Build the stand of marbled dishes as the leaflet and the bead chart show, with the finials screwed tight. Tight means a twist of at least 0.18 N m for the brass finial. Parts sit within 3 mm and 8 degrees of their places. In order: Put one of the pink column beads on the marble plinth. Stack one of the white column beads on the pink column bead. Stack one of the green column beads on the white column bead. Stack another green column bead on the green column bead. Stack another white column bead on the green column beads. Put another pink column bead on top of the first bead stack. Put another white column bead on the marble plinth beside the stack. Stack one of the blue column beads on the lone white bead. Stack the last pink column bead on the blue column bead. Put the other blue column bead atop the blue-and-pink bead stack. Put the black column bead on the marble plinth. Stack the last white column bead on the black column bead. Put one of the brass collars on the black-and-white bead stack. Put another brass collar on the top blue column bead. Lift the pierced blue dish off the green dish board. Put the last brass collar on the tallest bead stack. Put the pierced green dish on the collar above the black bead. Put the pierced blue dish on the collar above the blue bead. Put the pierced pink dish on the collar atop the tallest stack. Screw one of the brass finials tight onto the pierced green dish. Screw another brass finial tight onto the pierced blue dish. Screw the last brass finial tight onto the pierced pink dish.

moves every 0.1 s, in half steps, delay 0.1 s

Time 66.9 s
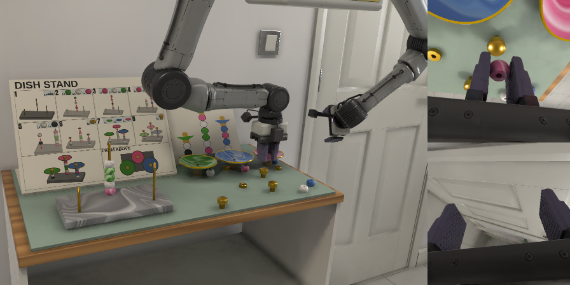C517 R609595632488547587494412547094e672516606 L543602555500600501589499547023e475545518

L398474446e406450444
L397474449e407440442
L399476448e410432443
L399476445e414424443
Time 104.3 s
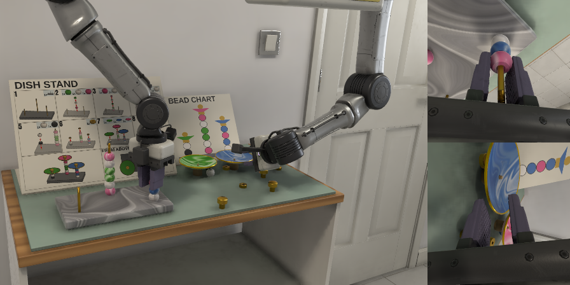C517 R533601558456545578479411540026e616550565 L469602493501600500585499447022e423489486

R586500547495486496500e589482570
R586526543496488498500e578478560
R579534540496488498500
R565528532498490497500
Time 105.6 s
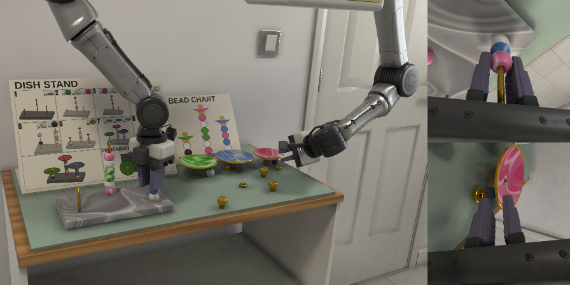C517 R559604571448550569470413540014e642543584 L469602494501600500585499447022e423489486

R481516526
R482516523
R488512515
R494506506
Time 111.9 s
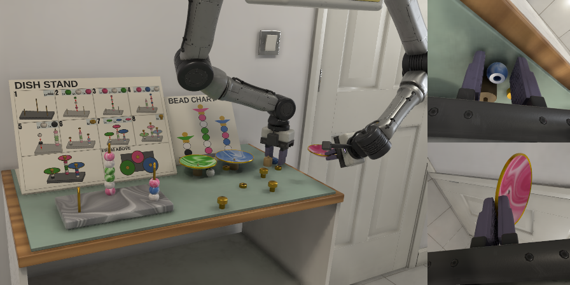C517 R598606582460550577477414544004e664530589 L557616590501600500585500447030e489539558

hold
hold
hold
L500494500
L501482502
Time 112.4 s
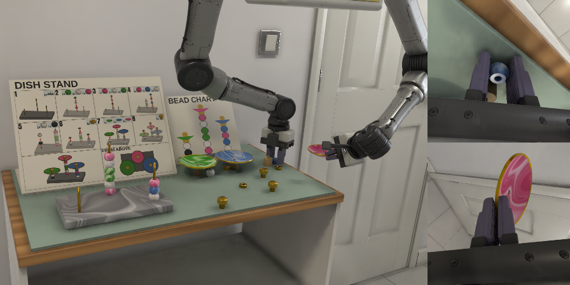C517 R598606582460550577477414544004e664530589 L557616590501600500585499447024e489539558

L498460501
L496434498e471486514
R498494501 L481430481500496500500
R497484499 L456446457500492500500
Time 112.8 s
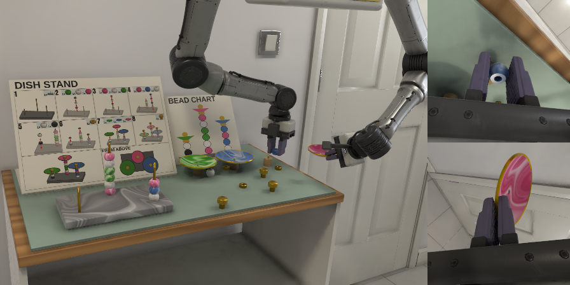C517 R598606582460550577477414545004e664530589 L557606590501600501585499447024e486538559

R482478497500498500500 L438466431498490501500
R455480495500494500500 L427478418498488501500
R422488497501492502500e465524505 L424484416498486501500e419492435
R401498489501490502500e446536501 L422486417500486500500e418486433
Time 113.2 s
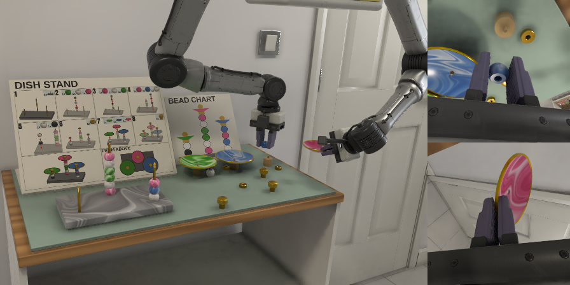C517 R592602582458550575475414544004e663530590 L544599576501600500589499454024e471537551

R389504485500488500500 L421486420501486502500e421480431
R388506483500486500500 L422484421500486500500
R394506486500488500500 L424484420498488501500
R406506486500488500500 L424484420498488501500
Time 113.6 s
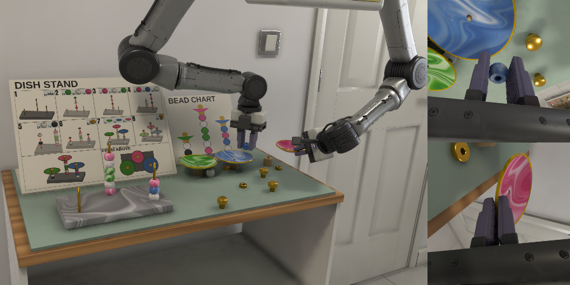C517 R569603579451550572472413541004e651538589 L528596559501600501593499463024e454533536

R427504489500490500500 L426486419500488500500
R454502494 L424486420500486500500e435450418
R475500497 L424486420500486500500e437442419
R490500499500498500500 L423484419500488500500e442434416
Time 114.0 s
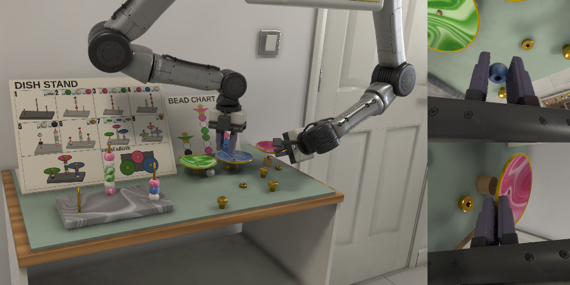C517 R556604577448550569470413540004e641543587 L512592542500600500596500472024e440524518

L422484417500488500500e446424414
L423484419500486500500e452418417
L424484420500486500500e459414420
L426482419500488500500e467412424
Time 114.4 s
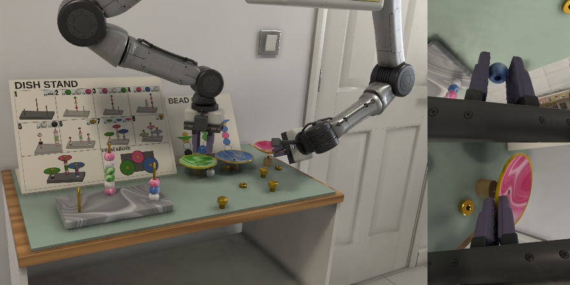C517 R555604577447550569469413540004e640543587 L496589525500600501598500481024e429509501

L425484417500488500500e471406428
L423484419500486500500
L425482422500486500500
L434482428500488500500
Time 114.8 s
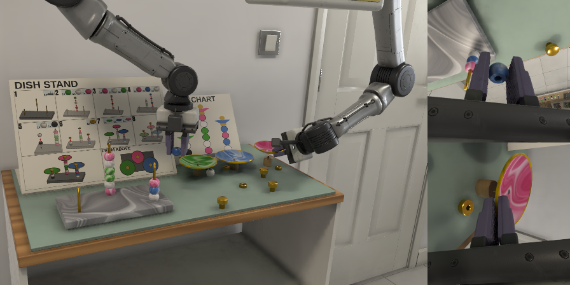C517 R555604577447550569469413540004e640543587 L481585508501600501600499491024e423489486

L448484443500492500500
L464490461498494501500
L480494479
hold
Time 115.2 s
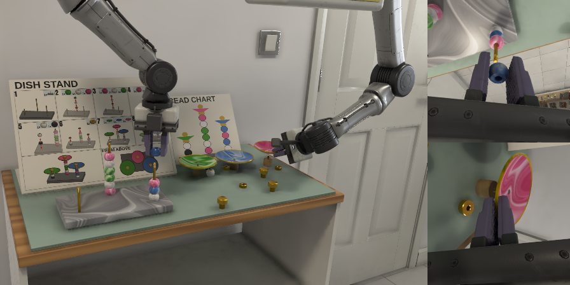C517 R555604577447550569469413540004e640543587 L471583498500600500600500496024e422475477

hold
hold
R501508497493500497500 L500510500
R501514497487500494500 L501522497
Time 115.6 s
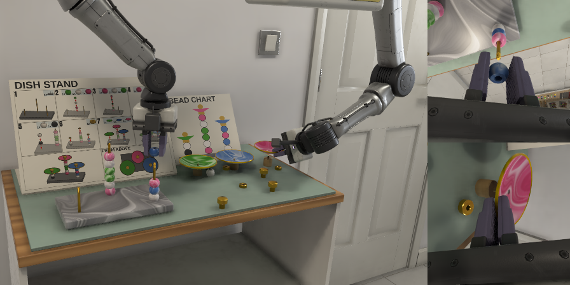C517 R555604577447550569469414540004e640543587 L470582497500600500600500496024e422474477

R502518499490500495500e495500508 L501528497502500499500
R501516502 L502530499
R498514501 L500530500
R500512500 L500532500
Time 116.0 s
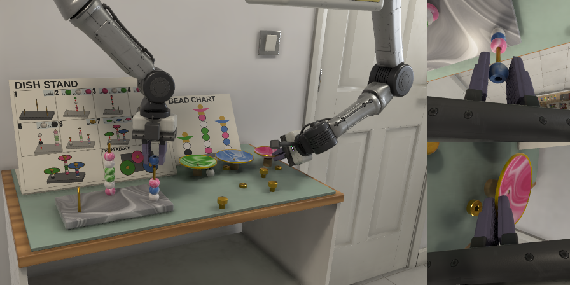C517 R555607577449556565467417545004e639543588 L470588497501600501600499496024e422478478

L500530500
L501530497
L501528497
L501524497
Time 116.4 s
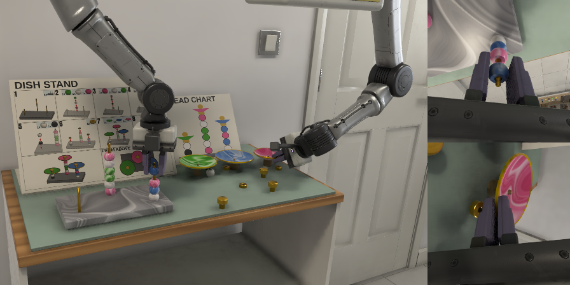C517 R555608577449556566467417545004e639544587 L470595497500600501600500496024e423483480

hold
hold
hold
R502502499500500500515
R502502499500500500510
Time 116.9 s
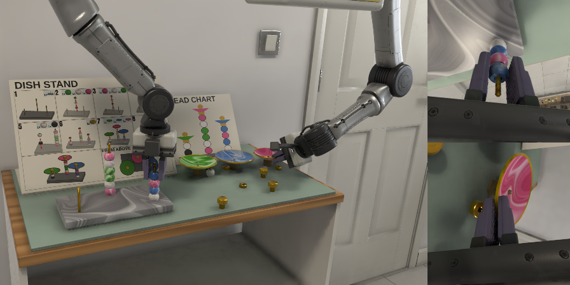C517 R555608577449556565467417545004e639544587 L470597497501600501600499496024e424486481

hold
R499500498
hold
hold
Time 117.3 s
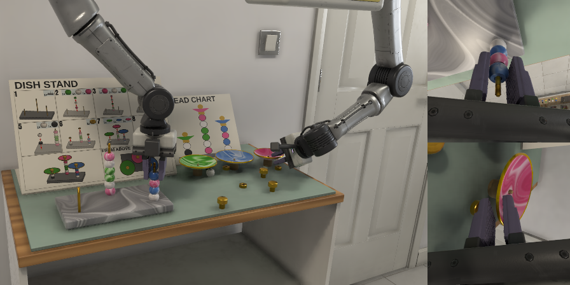C517 R555608576449555566467417545014e639544587 L470597497501600501600500496024e424486481

R504496495
R510490486
R517474478
R516454473
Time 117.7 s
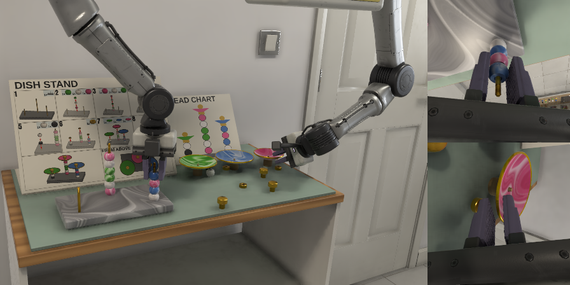C517 R557607575449556566467417545014e640543587 L470597497501600501600499496024e424486481

R491454468500496500512
R449474461502490503500e466514488
R411490456503484505500e434526482
R395496453505482504500e421526476
